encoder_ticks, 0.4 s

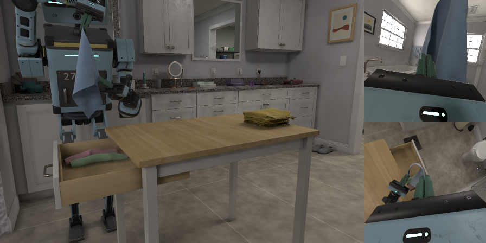R joints 161 0 -102 75 -74 106 75, 502 -20 1218, 36 -39 -85, -21 -92 34, 2. L joints 38 -3 -9 100 -72 46 -87, 542 22 1006, 44 -76 48, -86 -51 -1, 2. Torso joints 406. Base. Camera 1630 -150 1017, -87 45 -18, 46 89 -1
3876,2045,885,2902,1206,3256,2898,2,2481,2010,1941,3191,1228,2567,1060,2,406,0,0,2048

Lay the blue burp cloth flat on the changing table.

3878,2071,894,2953,1188,3226,2890,1,2490,2045,1935,3208,1209,2563,1108,0,406,0,0,2048
